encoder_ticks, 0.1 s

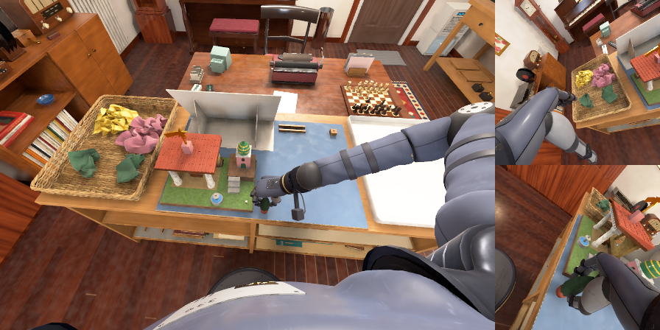R joints 77 51 -125 118 34 -22 34, 372 -127 80, 0 -1 -100, 42 91 -1, 26, tips 15 25 124, 24 66 126, 6 65 125, -10 40 63, -21 39 57. L joints 6 72 39 118 79 -103 16, 398 463 464, 0 0 -100, -100 0 0, 96, tips 15 12 123, 21 -106 124, 4 -106 125, -13 -107 122, -28 -104 102. Torso joints 836. Base. Head -11 56. Camera 120 -14 715, 55 -11 -83, -20 -98 0
2928,2630,622,3393,2430,1796,2430,26,15,25,124,24,66,126,6,65,125,-10,40,63,-21,39,57,2121,2868,2486,3385,2950,878,2231,96,15,12,123,21,-106,124,4,-106,125,-13,-107,122,-28,-104,102,836,0,0,2048,1917,2686

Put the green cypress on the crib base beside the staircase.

2935,2633,619,3398,2434,1795,2427,11,15,32,123,23,60,125,6,62,124,-10,40,61,-20,40,55,2122,2868,2487,3385,2950,877,2231,96,15,12,123,21,-106,124,4,-106,125,-13,-107,122,-28,-104,102,836,0,0,2048,1917,2686
